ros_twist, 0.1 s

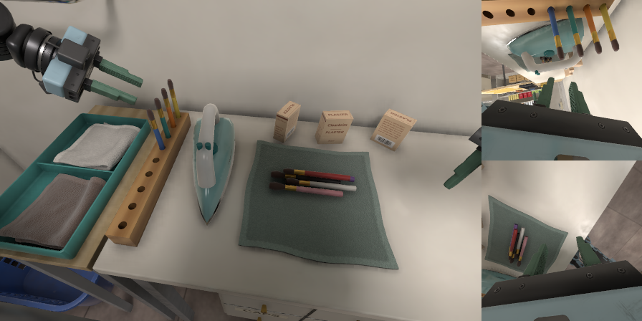R 420 -285 1011, 0 0 -100, -79 -62 0, 56. L 563 278 1036, 21 -81 -55, 92 -2 38, 30. Base. Head 9 49. Camera 200 12 1283, 65 10 -75, 15 -99 0

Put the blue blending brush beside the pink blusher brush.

right_twist: {linear: {x: 0.000, y: 0.000, z: 0.000}, angular: {x: 0.00, y: 0.00, z: 0.00}}
right_gripper: {position: 0.056}
left_twist: {linear: {x: -0.003, y: 0.105, z: -0.072}, angular: {x: -0.25, y: 0.43, z: 0.31}}
left_gripper: {position: 0.030}
cmd_vel: {linear: {x: 0.000, y: 0.000}, angular: {z: 0.00}}
head: {pan: 0.00, tilt: 0.00}
